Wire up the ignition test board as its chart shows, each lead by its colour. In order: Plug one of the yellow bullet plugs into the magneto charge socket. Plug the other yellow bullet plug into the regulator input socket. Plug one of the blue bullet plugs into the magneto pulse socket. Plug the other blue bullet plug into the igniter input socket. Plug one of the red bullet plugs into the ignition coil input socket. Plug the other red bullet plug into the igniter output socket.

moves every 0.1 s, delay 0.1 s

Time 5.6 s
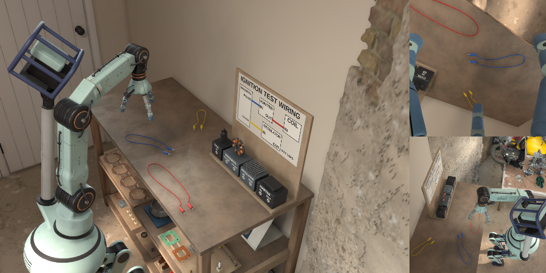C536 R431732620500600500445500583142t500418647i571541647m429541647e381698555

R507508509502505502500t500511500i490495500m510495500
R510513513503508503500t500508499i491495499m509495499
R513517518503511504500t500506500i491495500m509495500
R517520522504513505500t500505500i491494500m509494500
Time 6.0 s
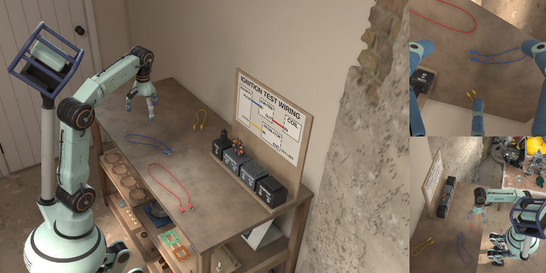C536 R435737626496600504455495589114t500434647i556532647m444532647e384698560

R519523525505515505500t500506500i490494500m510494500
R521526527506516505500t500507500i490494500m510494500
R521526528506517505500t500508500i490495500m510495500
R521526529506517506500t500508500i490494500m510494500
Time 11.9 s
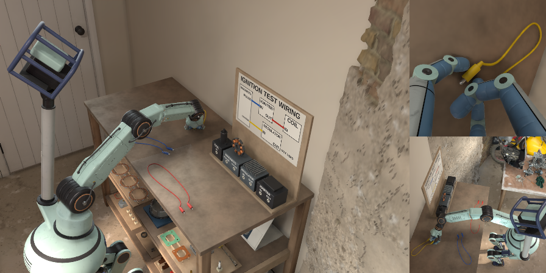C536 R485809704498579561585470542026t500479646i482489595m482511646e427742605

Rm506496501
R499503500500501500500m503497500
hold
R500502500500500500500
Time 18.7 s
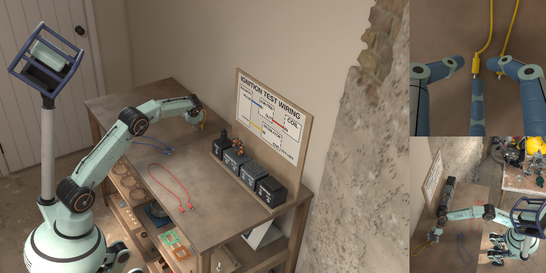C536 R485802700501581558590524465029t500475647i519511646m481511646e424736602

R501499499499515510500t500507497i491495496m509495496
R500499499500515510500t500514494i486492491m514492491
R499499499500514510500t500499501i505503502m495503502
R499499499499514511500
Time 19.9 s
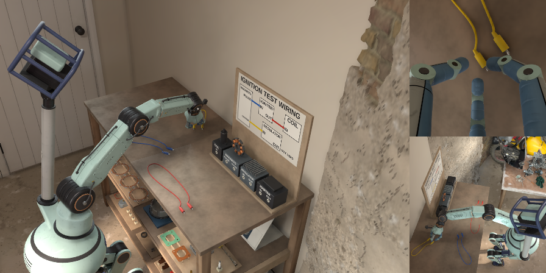C536 R485801698499584555532552421028t500478646i519511647m481511646e425736602

R500499499499513509500
R500499499499510507500
R499499499500508506500
R500500499500505504500
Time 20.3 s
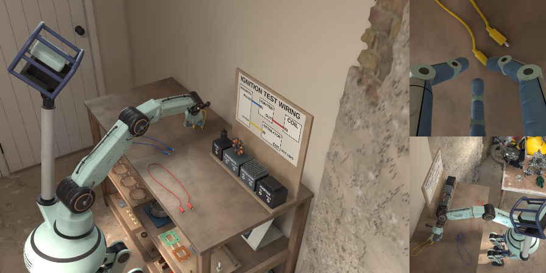C536 R484800698498584555508554417028t500478646i519511647m481511646e425736602

R500500500500503502500
R500500500
hold
hold
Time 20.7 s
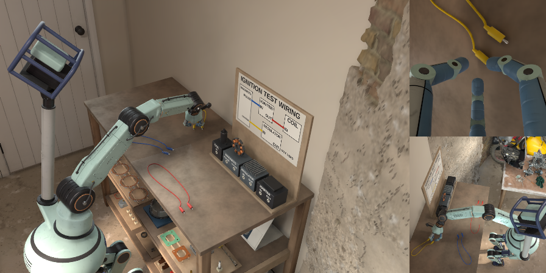C536 R484800698498584555503555416028t500478646i519511647m481511646e425736602

Rt500516498
Rt500524489
Rt500529480
Rt500527477
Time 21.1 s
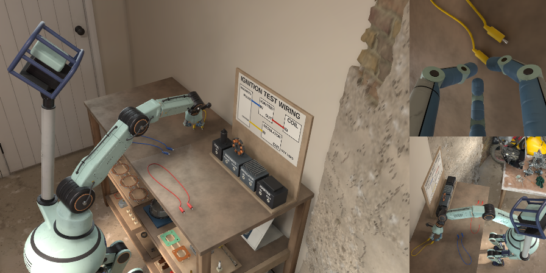C536 R484800698498584555503555416013t500501637i519511647m481511646e425736602

Rt500521479
Rt500516483
Rt500513485
Rt500507486
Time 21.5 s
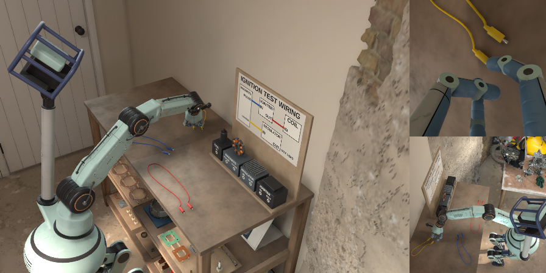C536 R484800698498584555503555416029t500525613i519511647m481511646e425736602

hold
Rt500500495
Rt500499496
Rt500499496
Rt500500496
R500501501t500500498
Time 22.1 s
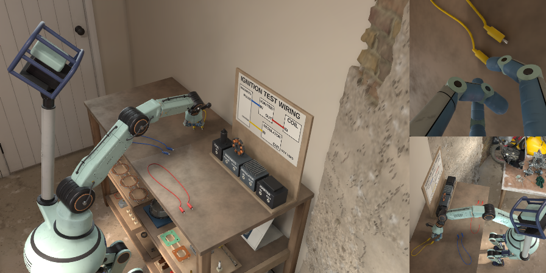C536 R484800698498584555503555416031t500527600i519511647m481511646e425736602

R501502502
R501505503
R500507504t500500501
R500509506
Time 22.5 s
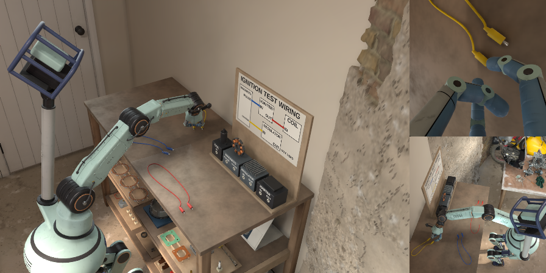C536 R485802699498584555503555416031t500527599i519511647m481511646e425738603

R500511508t500500501
R501512509500501500500t500501502
R501512508
R500510507t500501502
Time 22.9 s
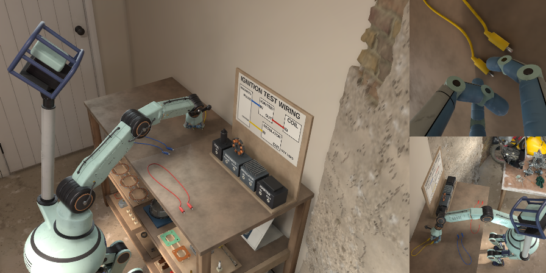C536 R485807702498584554502554416032t500528601i519511647m481511646e426741605

R499508506t500500501
R500505504
R500503502
hold
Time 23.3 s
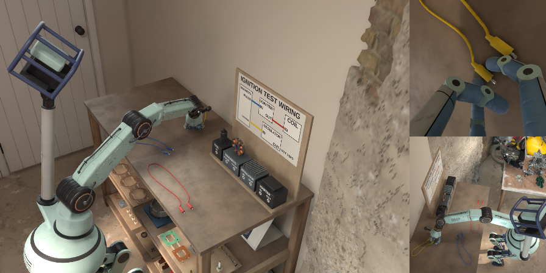C536 R485809704499584555502555416031t500528602i518510646m481510646e427744607

hold
hold
Ri492496501m508496501
hold
hold
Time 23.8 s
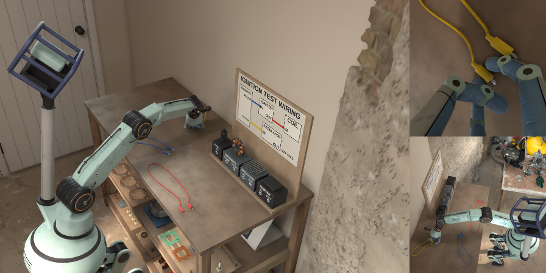C536 R485809704499584555502555416029t500528602i517509647m482509647e427744607

Ri499500501m501500501
Ri502503502m498503502
Ri503504503m496504503
Ri504504503m495504503
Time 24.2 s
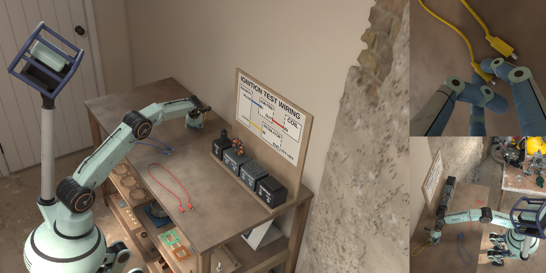C536 R485809704499584555502555416022t500528602i513506648m487506648e427744607

Ri505503503m494503503
Rt500500499i507503502m494503502
Ri508503503m493503503
Rt500500501m492504502
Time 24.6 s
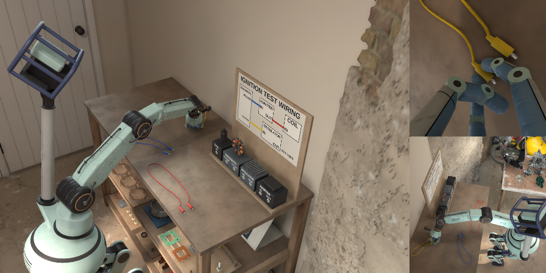C536 R485809704499584555502555416024t500528602i514506649m485507649e427744607

hold
hold
R500502501
R500500500
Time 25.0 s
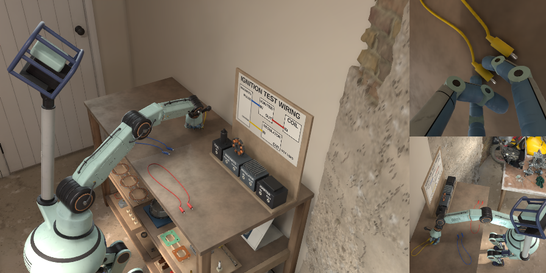C536 R485809704499584555502555416027t500528603i516506650m482507649e427744607

R500497500
R500492499t500500499i502502501
R500486498i498500501m501500501
R500481497
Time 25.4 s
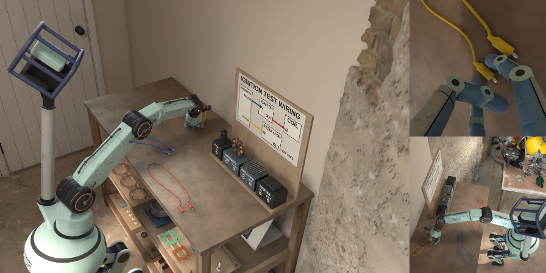C536 R485807704498584555502555416033t500528603i520509652m478510651e426743607

R499478494m502499500
R497476491
R496472487500499500500
R496469484
